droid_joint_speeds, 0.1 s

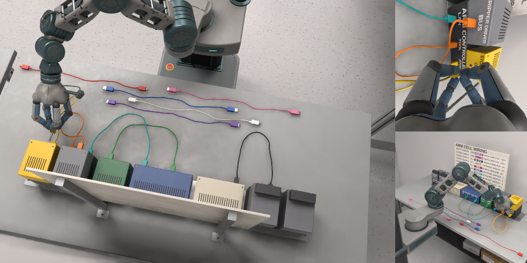R joints 8 61 36 97 -44 20 3, 598 -387 126, 70 -2 -71, 48 -72 50, 7, tips 0 -19 155, 9 0 151, 0 8 151, -20 0 156. Torso joints 581. Base. Camera 927 152 1248, -33 -5 -94, -17 98 1

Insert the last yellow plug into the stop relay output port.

[-0.01, -0.01, 0.02, -0.01, 0.01, -0.02, 0.01, 1.00, 0.000, 0.000, 0.000, 0.000, 0.000, 0.000, 0.000, 0.000, 0.000, 0.000, 0.000, 0.000, 0.000, 0.000, 0.000, 0.00]
